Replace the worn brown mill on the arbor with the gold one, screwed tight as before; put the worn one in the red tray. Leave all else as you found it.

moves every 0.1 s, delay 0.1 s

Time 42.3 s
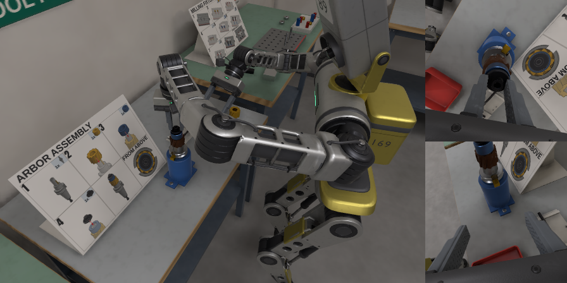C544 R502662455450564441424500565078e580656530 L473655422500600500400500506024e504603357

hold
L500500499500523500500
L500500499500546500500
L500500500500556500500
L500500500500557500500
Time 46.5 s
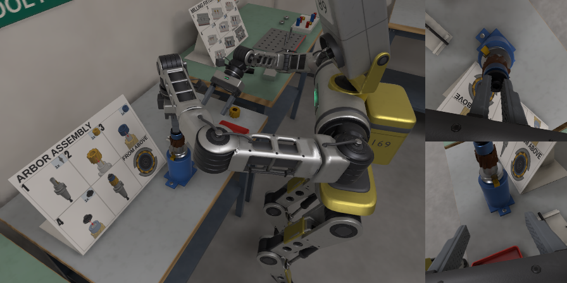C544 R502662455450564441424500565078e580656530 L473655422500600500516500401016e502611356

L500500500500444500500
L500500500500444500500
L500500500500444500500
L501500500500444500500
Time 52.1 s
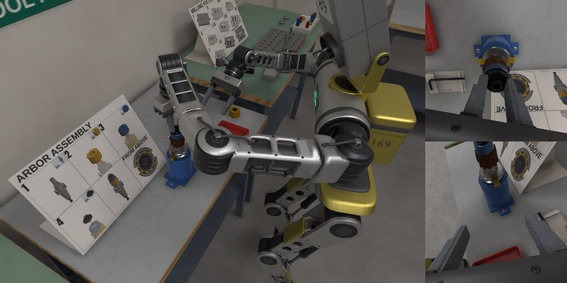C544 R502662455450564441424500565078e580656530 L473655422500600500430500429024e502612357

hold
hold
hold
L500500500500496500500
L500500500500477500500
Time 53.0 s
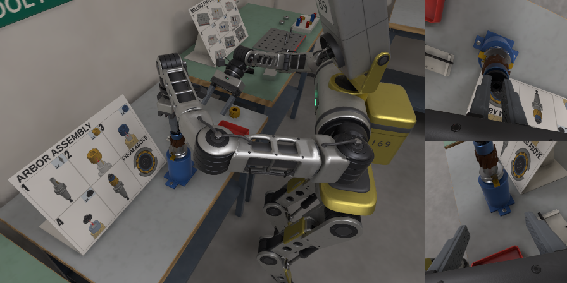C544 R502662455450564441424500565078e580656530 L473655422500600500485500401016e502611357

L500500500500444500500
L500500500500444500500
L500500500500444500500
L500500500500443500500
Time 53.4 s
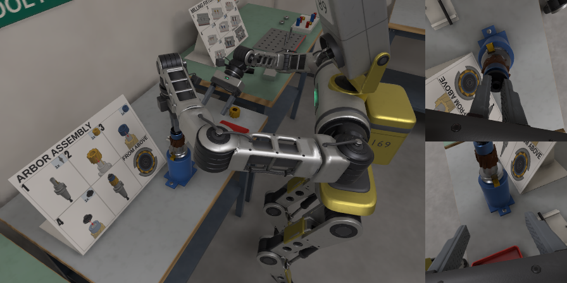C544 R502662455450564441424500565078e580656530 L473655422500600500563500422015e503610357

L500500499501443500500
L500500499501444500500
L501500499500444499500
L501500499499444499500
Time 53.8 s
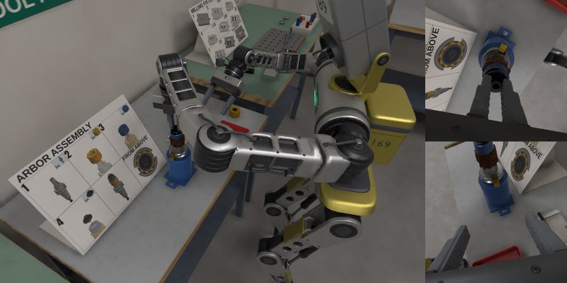C544 R502662455450564441424500565078e580656530 L473655422500600501600500494015e503609356

L501500499499444499500e501494501
L501500499500444500500
L501500499500444500500
L501500499500444499500
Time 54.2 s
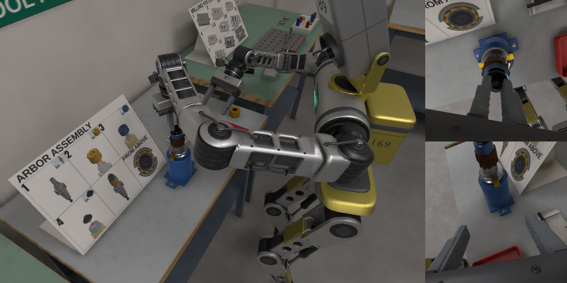C544 R502662455450564441424500565078e580656530 L473655422499600500572500569015e503607356

L502500500500444499500
L502500500500444499500
L502500500500444499500
L502500500500444499500
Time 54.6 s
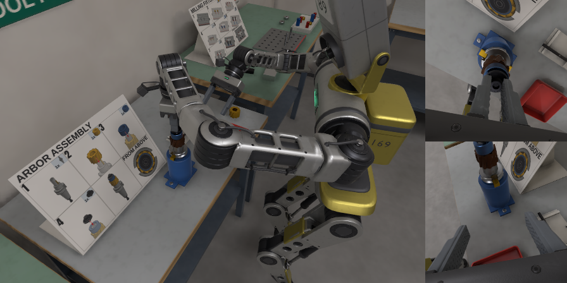C544 R502662455450564441424500565078e580656530 L473655422499600500498500600015e503606356

L502500500500444499500
L502500500500444499500
L502500500500444499500e501493502
L502500501500444499500
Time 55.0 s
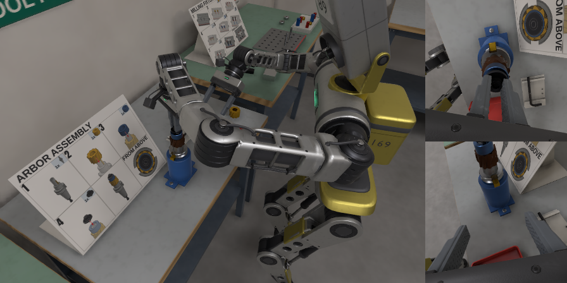C544 R502662455450564441424500565078e580656530 L473654421499600500425499566015e504604356

L501500501500447499500
L501500501500464499500
L501500501500483499515
L501500501500494500509
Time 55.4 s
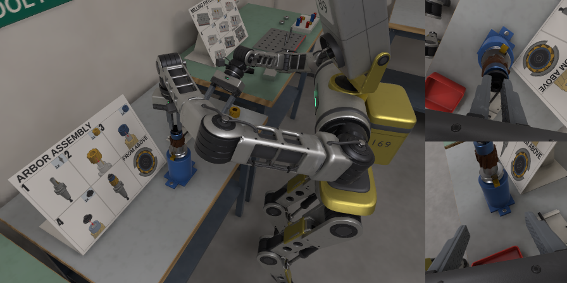C544 R502662455450564441424500565078e580656530 L473654421500600500400500509016e504603357

hold
hold
hold
hold
L500500500500524500500
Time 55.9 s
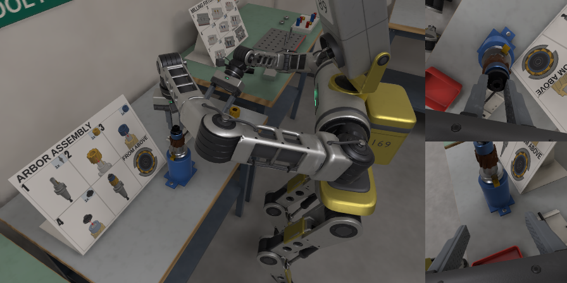C544 R502662455450564441424500565078e580656530 L473654422500600500400500506024e504603357

L500500500500547500500
L500500499500556500500
L500500500500556500500
L500501500500556500500
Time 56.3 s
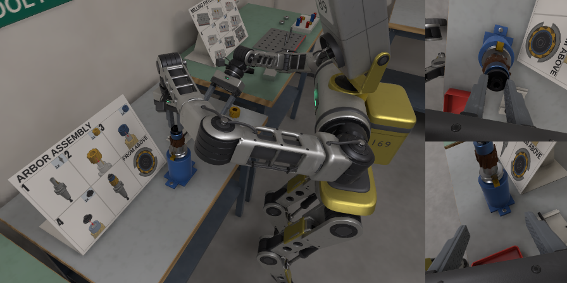C544 R502662455450564441424500565078e580656530 L473654421500600500424500565024e504605356

L500500500500557500500
L500500500500557500500
L500500500500557500500
L500500500500556501500
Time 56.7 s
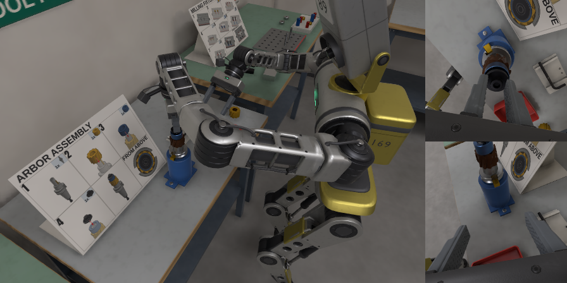C544 R502662455450564441424500565078e580656530 L473654422500600500497500600024e503607356

L500500500500556501500
L500500500500557500500
L500500500500557500500
L500500500500557500500
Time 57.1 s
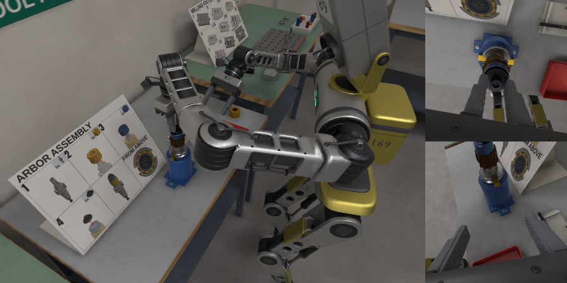C544 R502662455450564441424500565078e580656530 L473654422500600500572500569024e503608356

L500500500500556500500
L500500500500556500500e500498501
L500500500500557500500
L500500500500557500500
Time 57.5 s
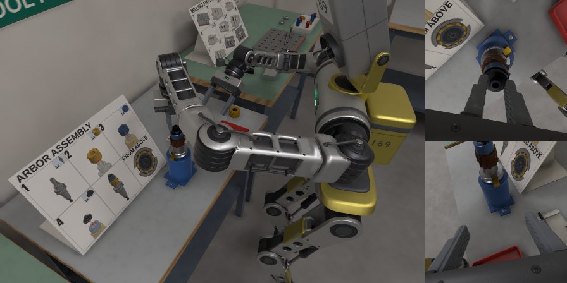C544 R502662455450564441424500565078e580656530 L473654422500600500600500493024e503609356

L500500500500557500500
L500500500500556500500
L500500500500556500500
L500500500500557500500
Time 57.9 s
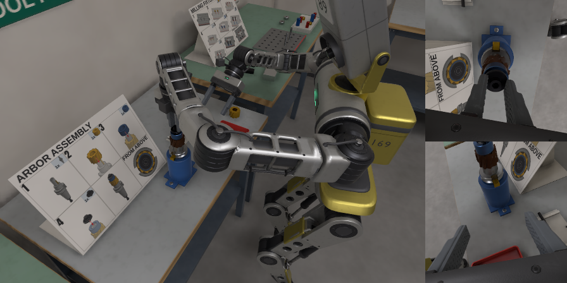C544 R502662455450564441424500565078e580656530 L473654422500600500562500422024e503610357

L500500500500557500500
L500500500500557500500
L500500500500557500500
L500500500500556500500
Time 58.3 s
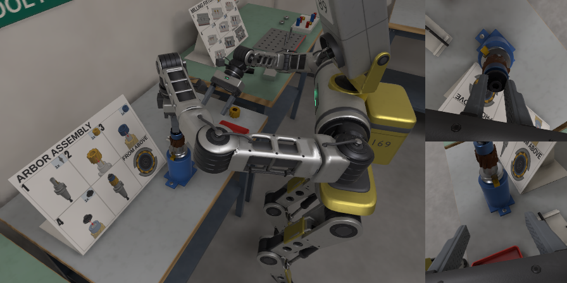C544 R502662455450564441424500565078e580656530 L473654422500600500483500401024e502611357

L500500500500552500500
L500501500500533500500
L500500500500513500500
hold
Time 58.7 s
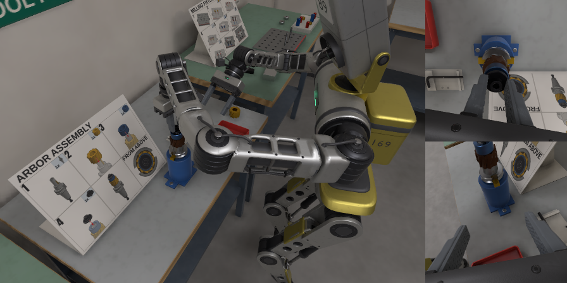C544 R502662455450564441424500565078e580656530 L473655422500600500430500429024e502612357

L500500500500500500476
hold
hold
hold
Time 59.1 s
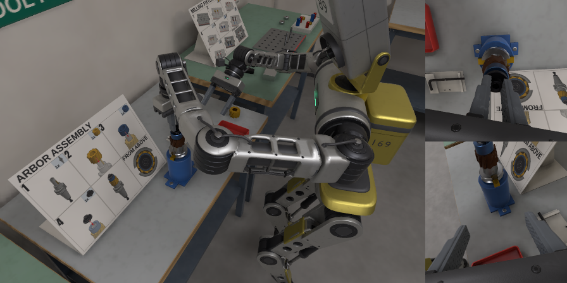C544 R502662455450564441424500565078e580656530 L473654421500600500429500429016e502612357

L500500501500496500500
L500500501500477500500
L500500501500456500500
L500500500501446500500
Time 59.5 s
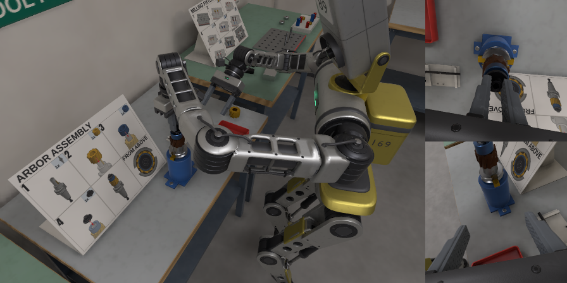C544 R502662455450564441424500565078e580656530 L473654422500600499456500410016e502612357

L501500500501444500500
L501500500500444500500
L500500500500444499500e501494500
L500500500500444499500
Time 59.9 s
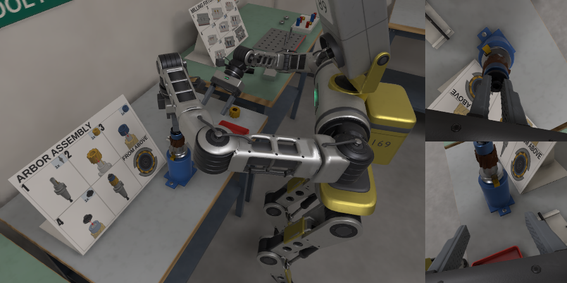C544 R502662455450564441424500565078e580656530 L473654422500600500536500407015e503610357

L500500500500444500500
L500500500500444500500
L501500500500444500500
L501500500500444500500
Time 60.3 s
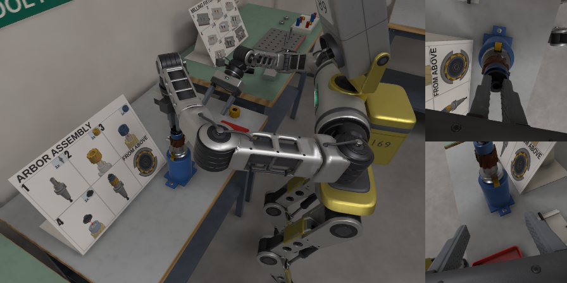C544 R502662455450564441424500565078e580656530 L473654422500600500593500463015e503609356

L501500499500444499500
L501500499500443499500
L501500499500443499500
L501500500500444500500
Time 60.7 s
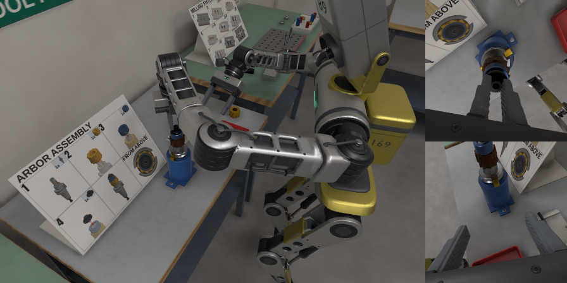C544 R502662455450564441424500565078e580656530 L473654422500600501590500544015e503608356

L501500500500444500500
L501500500500444499500
L501500500500444499500
L502500500500444499500
